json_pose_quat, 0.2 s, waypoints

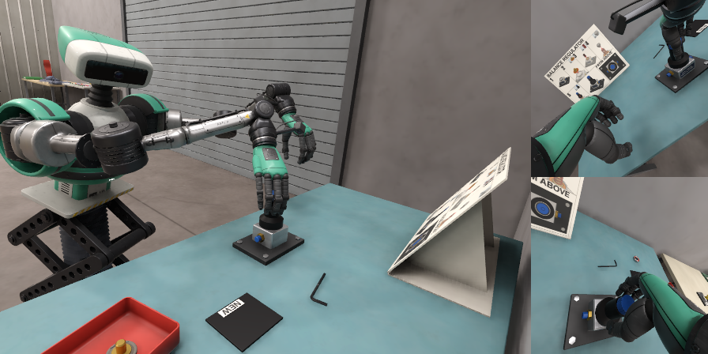R 677 -95 111, 0 0 -100, 58 -82 0, 48, tips 15 15 124, 22 78 125, 4 79 125, -13 79 122, -28 81 109. L 660 175 163, 0 0 -100, -88 47 0, 45, tips 15 -17 125, 21 -76 126, 4 -76 125, -12 -76 122, -28 -79 109. Camera 849 -762 399, -27 91 -31, 95 31 7
{"right": {"position": [0.677, -0.095, 0.111], "rotation": [0.001, -0.953, -0.302, -0.001], "gripper": 0.048, "thumb": [0.015, 0.015, 0.124], "index": [0.022, 0.078, 0.125], "middle": [0.004, 0.079, 0.125], "ring": [-0.013, 0.079, 0.122], "little": [-0.028, 0.081, 0.109]}, "left": {"position": [0.660, 0.175, 0.163], "rotation": [0.000, -0.516, 0.857, 0.000], "gripper": 0.045, "thumb": [0.015, -0.017, 0.125], "index": [0.021, -0.076, 0.126], "middle": [0.004, -0.076, 0.125], "ring": [-0.012, -0.076, 0.122], "little": [-0.028, -0.079, 0.109]}}

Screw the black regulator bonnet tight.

{"right": {"position": [0.678, -0.095, 0.112], "rotation": [0.001, -0.944, -0.329, 0.000], "gripper": 0.049, "thumb": [0.015, 0.016, 0.124]}, "left": {"ring": [-0.012, -0.077, 0.122]}}
